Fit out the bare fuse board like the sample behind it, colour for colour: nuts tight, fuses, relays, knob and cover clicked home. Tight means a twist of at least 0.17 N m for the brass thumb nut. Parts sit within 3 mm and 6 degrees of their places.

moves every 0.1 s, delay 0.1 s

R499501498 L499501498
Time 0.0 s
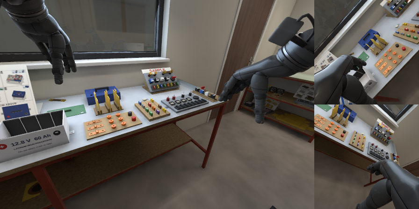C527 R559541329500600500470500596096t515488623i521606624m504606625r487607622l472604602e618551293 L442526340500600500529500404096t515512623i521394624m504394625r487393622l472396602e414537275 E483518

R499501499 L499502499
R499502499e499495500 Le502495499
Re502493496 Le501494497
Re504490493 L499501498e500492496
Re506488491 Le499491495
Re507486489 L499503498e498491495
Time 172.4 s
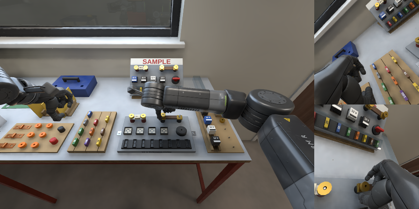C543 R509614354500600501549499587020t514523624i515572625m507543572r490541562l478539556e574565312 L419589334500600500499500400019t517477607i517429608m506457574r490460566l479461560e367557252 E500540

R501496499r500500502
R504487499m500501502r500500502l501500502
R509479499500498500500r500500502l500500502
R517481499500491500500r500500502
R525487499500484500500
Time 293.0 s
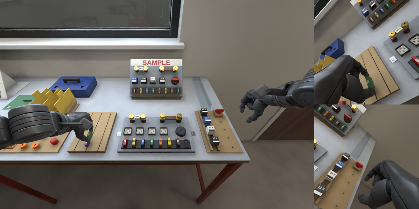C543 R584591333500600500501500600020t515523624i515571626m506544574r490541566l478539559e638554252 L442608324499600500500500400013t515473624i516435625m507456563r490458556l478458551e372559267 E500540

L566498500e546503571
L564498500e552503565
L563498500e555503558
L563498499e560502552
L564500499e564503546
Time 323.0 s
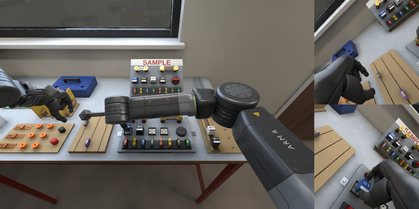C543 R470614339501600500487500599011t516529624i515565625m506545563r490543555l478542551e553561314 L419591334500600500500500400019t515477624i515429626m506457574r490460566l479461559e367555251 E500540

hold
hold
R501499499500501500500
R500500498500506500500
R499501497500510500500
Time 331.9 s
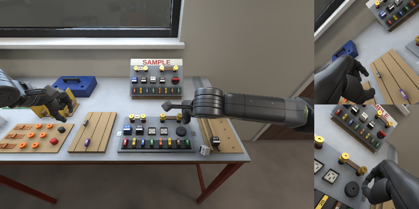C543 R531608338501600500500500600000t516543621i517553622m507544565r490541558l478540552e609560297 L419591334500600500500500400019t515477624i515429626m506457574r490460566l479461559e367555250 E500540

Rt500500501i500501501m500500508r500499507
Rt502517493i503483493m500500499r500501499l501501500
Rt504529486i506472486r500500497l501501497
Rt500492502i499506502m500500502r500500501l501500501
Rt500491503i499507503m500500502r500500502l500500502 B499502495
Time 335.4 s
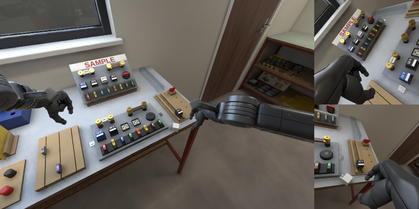C544 R539607335468594505507497600022t515521625i515573626m506544574r490540566l479539560e631566273 L423591329500600500500500400019t515477624i515429626m506457574r490460566l479461559e372555245 E500540

R502511503503503521500
R502512503503504521500
R502513503503504521500e497516499
R502513503503504521500
R502513503503504521500
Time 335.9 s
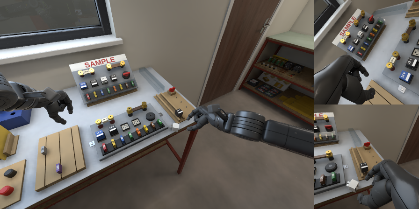C544 R538612338438578512514496599022t515521625i515573626m506544574r490540566l479539560e636572262 L423591329500600500500500400019t515477624i515429626m506457574r490460566l479461559e372555245 E500540

R501513502503504522500
R500512501503504522500
R500512501503504521500
R501511501503504521500
R501511501503504520500
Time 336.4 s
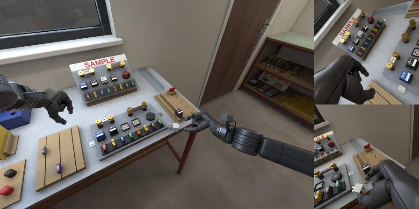C544 R536616340416551519521498598022t515521625i515573626m506544574r490540566l479539560e636582254 L423591329500600500500500400019t515477624i515429626m506457574r490460566l479461559e372555245 E500540

R501511501502503516500
R500513500501502510500
R500515501501502505500
R499517501500501502500
R500516499
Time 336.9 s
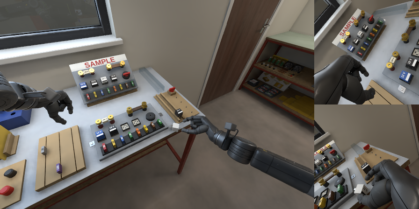C544 R535621341410538522524500597022t515521625i515573626m506544574r490540566l479539560e633594250 L423591329500600500500500400019t515477624i515429626m506457574r490460566l479461559e372555245 E500540

R501513498
R502509497
hold
hold
hold
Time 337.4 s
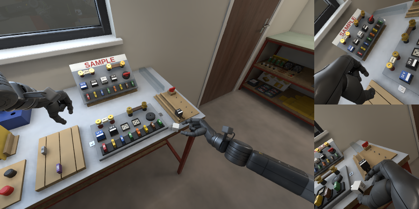C544 R535624341410538522524500597022t515521625i515573626m506544574r490540566l479539560e632596249 L423591329500600500500500400019t515477624i515429626m506457574r490460566l479461559e372555245 E500540

hold
hold
hold
R503503497
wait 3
R498504500
R494506502
R490507503
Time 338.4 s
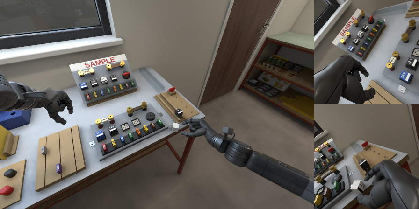C544 R534625341410538522524500597022t515521625i515573626m506544574r490540566l479539560e631598250 L423591329500600500500500400019t515477624i515429626m506457574r490460566l479461559e372555245 E500540

R490506503
R491506502e484510523
R494505501e486508522
Re488506519
hold
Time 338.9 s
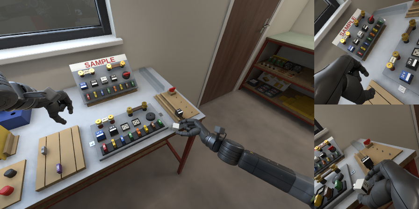C544 R529627343410538522524500597022t515521625i515573626m506544574r490540566l479539560e628600253 L423591329500600500500500400019t515477624i515429626m506457574r490460566l479461559e372555245 E500540

hold
hold
Rt500507500i500494500
R502502499t500512500i501488500
Rt500504499i500496499
Rt500511497i501489497m500500498r500500499l500500498
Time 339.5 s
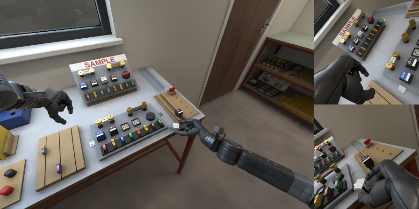C544 R529627343410538522524500597013t515527625i515567626m506543574r490540566l479539560e628600253 L423591329500600500500500400019t515477624i515429626m506457574r490460566l479461559e372555245 E500540

Rt502520493i503481493m500500497r500500497
Rt503527491i504475491m500500497l501500497
Rm500500497r500500497
R501501498i504475491m500500497r500500497l501501497
Rm500500497
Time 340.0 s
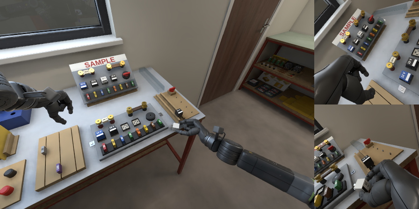C544 R529627343410538522524500597011t515529624i515566625m507544570r490540562l479539557e628601253 L423591329500600500500500400019t515477624i515429626m506457574r490460566l479461559e372555245 E500540

Rm500500497r500500497l500500498
Rm500500497r500501497l500500498
hold
R502498498m500500497r500501497l500501498
R502494498
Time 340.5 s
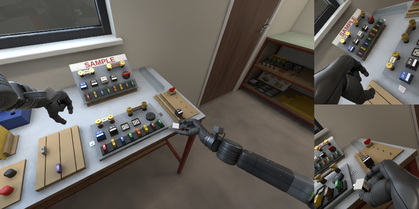C544 R529627343410538522524500597011t515529624i517565625m507544566r490541558l479540553e628600253 L423591329500600500500500400019t515477624i515429626m506457574r490460566l479461559e372555245 E500540

R502488498
R503483498t504525491m500501498r500501499l500501499
R502478498
R501475497
R498476497500500499500e496487526
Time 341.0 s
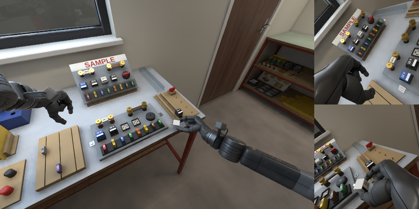C544 R529619343410538522524500597011t515529624i517566625m507545563r490542556l478541551e630595255 L423591329500600500500500400019t515477624i515429626m506457574r490460566l479461559e372555245 E500540

R496481497500500496500e494486530
R496488498499499492500e491486533
R496493497499499489500e489487533
R496495497499498488500
R496497496499498488500
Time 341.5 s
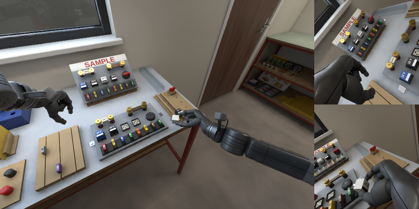C544 R527612342415548521523498597011t515529624i517566625m507545563r490542556l478541551e632586262 L423591329500600500500500400019t515477624i515429626m506457574r490460566l479461559e372555245 E500540

R494497496498498487500t505525491r499501499
R493497496498499487500
R493496497499499487500
R493497496499499488500
R493497496498498488500
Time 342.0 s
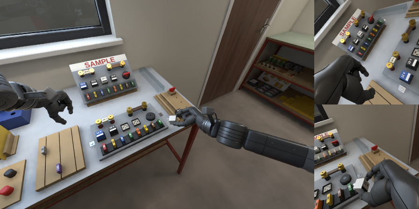C544 R524610341427566518520496598011t517529624i517566625m507545563r490543556l478541551e629581270 L423591329500600500500500400019t515477624i515429626m506457574r490460566l479461559e372555245 E500540

R493497496498498488500
R493497497499498487500
R493497497499499487500
R493496497499499487500
R493497497498499488500
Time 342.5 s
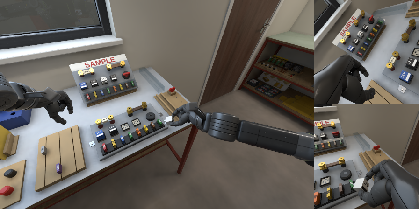C544 R520609339441580514517495598011t517529624i517566625m507545563r490543556l478541551e623577280 L423591329500600500500500400019t515477624i515429626m506457574r490460566l479461559e372555245 E500540

R493497497498498488500e467490535
R493498497498498487500e466488535
R492497496499498487500e463488534
R492497496499499487500e461490533
R492497496499499488500e461490531
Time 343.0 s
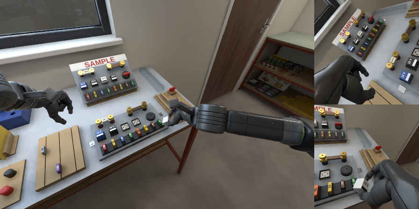C544 R516608338459591510513494599011t517529624i517566625m507545563r490543556l478541551e614572290 L423591329500600500500500400019t515477624i515429626m506457574r490460566l479461559e372555245 E500540

R493498496498499487500
R493498497498499487500
R493498497498499487500
R492499496498498488500
R492499495499498488500
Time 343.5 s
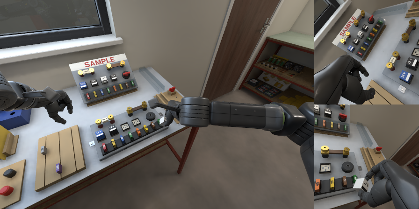C544 R513607337480598507510495599011t517529624i517566625m507545563r490543556l478541551e603566298 L423591328500600500500500400019t515477624i515429626m506457574r490460566l479461559e372555245 E500540

R492499496499499488500
R492498496499499487500
R492499496498499487500
R492499496498498487500
R493499495498498487500
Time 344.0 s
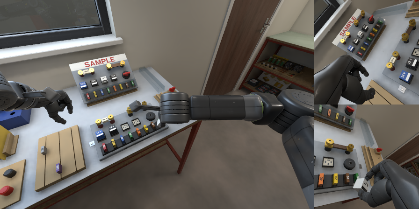C544 R509606335500600504507496600011t517529624i517566625m507545563r490543556l478541551e590561304 L423591328500600500500500400019t515477624i515429626m506457574r490460566l479461559e372555245 E500540

R492498495499498488500e456488512
R492499495499499488500
R492499496499499488500e455486509
R492500495498499487500e455482507
R493498496498498487500e455477505
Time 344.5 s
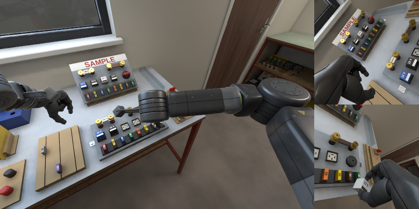C544 R506605334521598502503497600011t517529624i517566625m507545563r490543556l478541551e577554308 L423591328500600500500500400019t515477624i515429626m506457574r490460566l479461559e372555245 E500540

R493498496498498488500e456478503
R494499496499499490500e457482501
R496500496499499493500e463488500
R499500497500500496500e472496500
Re479504501
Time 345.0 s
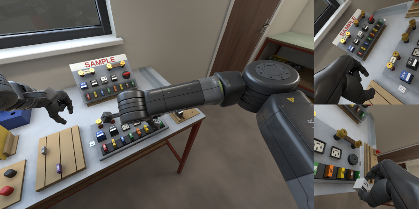C544 R503605333537593500501500600011t517529624i517566625m507545563r490543556l478541551e567545308 L423591329500600500500500400019t515477624i515429626m506457574r490460566l479461559e372555245 E500540

R502500499500500500500
hold
hold
R501501498 B500500501
B502497508
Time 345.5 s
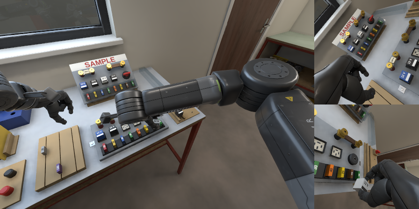C544 R503604333538593500501500600011t517529624i517566625m507545563r490543556l478541551e567545308 L423591328500600500500500400019t515477624i515429626m506457574r490460566l479461559e372555245 E500540

B506492520
B510487536
B514483549
B517479560
B520476568
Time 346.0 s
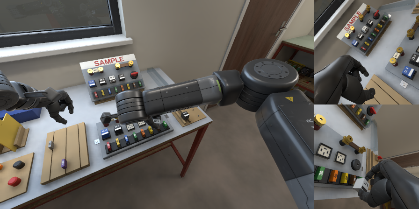C544 R503604333538593500501500600011t517529624i517566625m507545563r490543556l478541551e567545311 L424591329500600500500500400019t515477624i515429626m506457574r490460566l479461559e373555243 E500540

B522474575
B522473576
L503500499500500500500 B521474574
B519476568
B516478560
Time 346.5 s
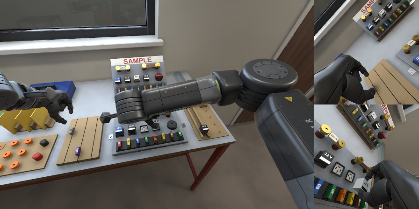C543 R501604335537593501501499600011t517529624i517566625m507545563r490543556l478541551e561546314 L422590331499600501500501400019t515477624i515429626m506457574r490460566l479461559e369555247 E500540

B514482551
B511488538
B507493522
hold
L503496495
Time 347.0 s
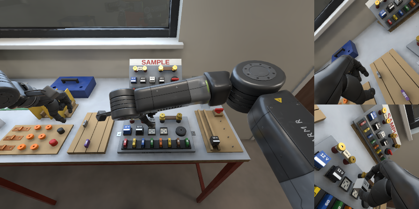C543 R498605337538592500501500600011t517529624i517566625m507545563r490543556l478541551e558546312 L418592333500600500500500400019t515477624i515429626m506457574r490460566l479461559e367555249 E500540

hold
hold
hold
hold
hold
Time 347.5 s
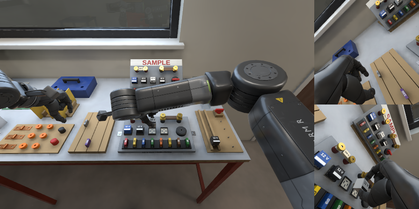C543 R498605338538593500501500600011t517529624i517566625m507545563r490543556l478541551e558546313 L419592334500600500500500400019t515477624i515429626m506457574r490460566l479461559e367555250 E500540

hold
R500506501500500499500
R498513503500500497500
R498518503
R499517501500501498500
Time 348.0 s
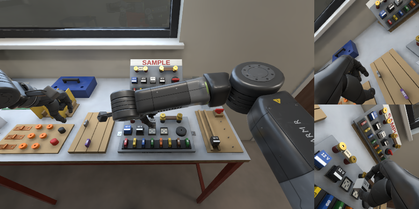C543 R497608339540592500501500600011t517529624i517566625m507545563r490543556l478541551e555549314 L419592334500600500500500400019t515477624i515429626m506457574r490460566l479461559e367555250 E500540

R500515499
R501512499
R501507499501500500500
hold
hold
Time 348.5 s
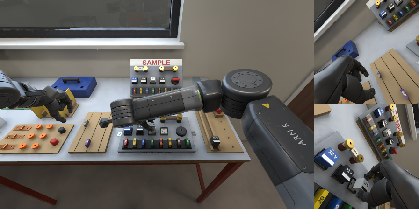C543 R497614339541591500502499600011t517529624i517566625m507545563r490543556l478541551e554552314 L419592334500600500500500400019t515477624i515429626m506457574r490460566l479461559e367555250 E500540

hold
hold
R501498499
R500497500
R500496500
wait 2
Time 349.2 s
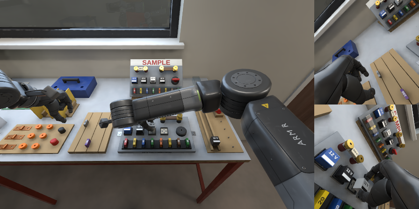C543 R497614339541591500502499600011t517529624i517566625m507545563r490543556l478541551e554552314 L419592334500600500500500400019t515477624i515429626m506457574r490460566l479461559e367555250 E500540

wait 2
R502500499500499500500
R502501499
R502502499
R501503499
R501504499
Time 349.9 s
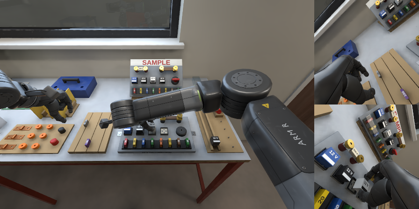C543 R497615339541591500501499600011t517529624i517566625m507545563r490543556l478541551e554552314 L419592334500600500500500400019t515477624i515429626m506457574r490460566l479461559e367555250 E500540

R501504499
R501505500
R501505499
R501506499
R502507499
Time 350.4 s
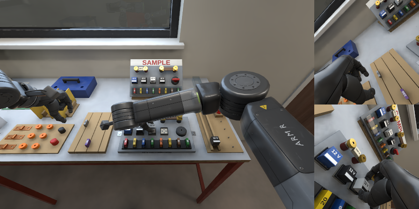C543 R497617339541591500501499600011t517529624i517566625m507545563r490543556l478541551e554554314 L419592334500600500500500400019t515477624i515429626m506457574r490460566l479461559e367555251 E500540

R502509499
R502510499t505525491
R502511499
R502512499
R502512500e498503500
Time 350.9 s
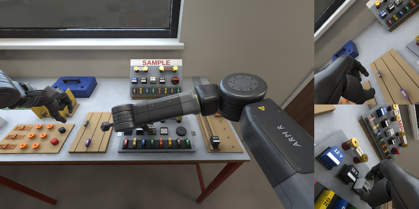C543 R497619339541591501501499600011t516529624i517566625m507545563r490543556l478541551e554555314 L419592334500600500500500400019t515477624i515429626m506457574r490460566l479461559e367555251 E500540

R503514500t502525491
R502499500
hold
hold
hold
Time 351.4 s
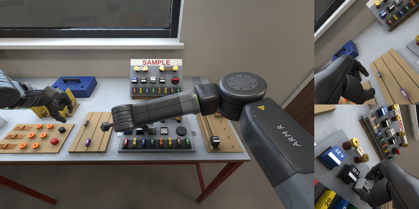C543 R497619339541591500501499600011t516528624i517565625m507545563r490543556l478541551e554554314 L419592334500600500500500400019t515477624i515429626m506457574r490460566l479461559e367555250 E500540

hold
hold
R502499499t501516495i501485495
R503497499t500503499i500497499
R506487498t500499500i500501500
R512476497500500501500t499498500i500501500
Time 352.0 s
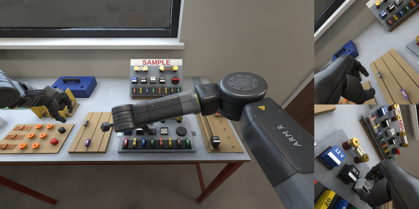C543 R497618339541591500501499600013t517528624i517567625m507545563r490543556l478541551e555553314 L419592334500600500500500400019t515477624i515429626m506457574r490460566l479461559e367555250 E500540

R529475494500500505500t499498500i500501500
R546484490500499509500t500496500i500503500m500500501r500500501l500500501
R560494488500499512500t500495500i499504500m500499505r500498504
R565497488500499512500i498503500m500498507r500499504l501498505
R565499487499500512500t499498500m500498508r500498506l501499503e581502472
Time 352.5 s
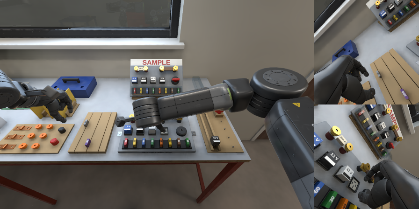C543 R515611335530595501500499600019t516523624i517570625m507544566r490542558l478541552e583551310 L419591334500600500500500400019t515477624i515429626m506457574r490460566l479461559e367555250 E500540

R565498487499500511500m500500506r500499505l501497504e580502462
R566497487499500511500m500501504r500500504l501498503e581503450
R568497486500499511500r500500502e581505436
R568499485500499512500r500500502l500500502e575507424
R565500485500500511500m500500501e563507419
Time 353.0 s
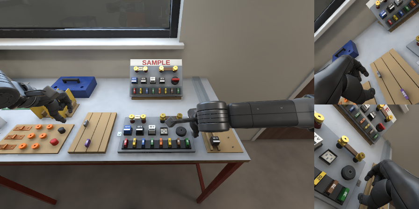C543 R546611329511599501499499600021t515522624i515571625m507544573r490541564l479538558e621553284 L418592334500600500500500400019t515477624i515429626m506457574r490460566l479461559e367555250 E500540

R552504488499500509500r500500502
R536507492500500506500r500500501l500501501
R517511497
R506510500500500501500
R500507501
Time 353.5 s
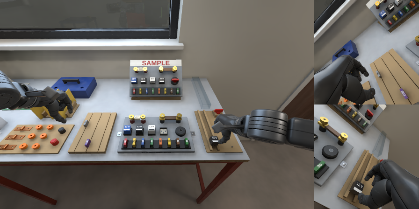C543 R563614326500600501498499600021t515522624i515571625m507543574r490540566l478539559e634557264 L418592334500600500500500400019t515477624i515429626m506457574r490460566l479461559e366555251 E500540

hold
R500500500
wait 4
R500500501
hold
hold
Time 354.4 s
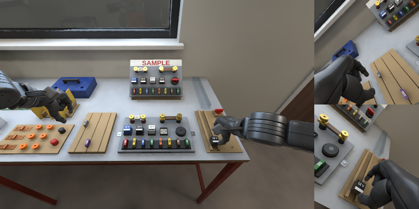C543 R563616326500600500498500600021t515522624i515571625m507543574r490540566l478539560e634557264 L418592334500600500500500400019t515477624i515429626m506457574r490460566l479461559e366555251 E500540

hold
R497503499500501500500
R495507498
R495511498500501500500
R498511499
hold
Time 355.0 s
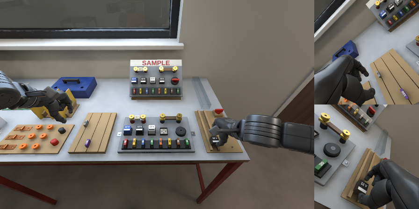C543 R562619325500600500500500600021t515522624i515571625m507543574r490540566l478539560e633558266 L418592334500600500500500400019t515477624i515429626m506457574r490460566l479461559e366555250 E500540

hold
hold
Rt500502500i499497500
R500500500t500508500i500492500
Rt500511500i500489500
R499500499t500510500i500494500
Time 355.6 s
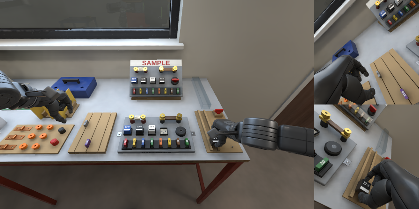C543 R562620325500600501500499600013t515526624i515566626m507543574r490540566l478539560e633559266 L418592334500600500500500400019t515477624i515429626m506457574r490460566l479461559e366555251 E500540

R500499499t501503499i501494498
Rt502513496i503484495m500500498r500500498l501500498
Rt503522492i505474490m500500497r500500497
Rt502526491i504474490m500500497l501501497
Rt502527490i503473489m500500497r500500497
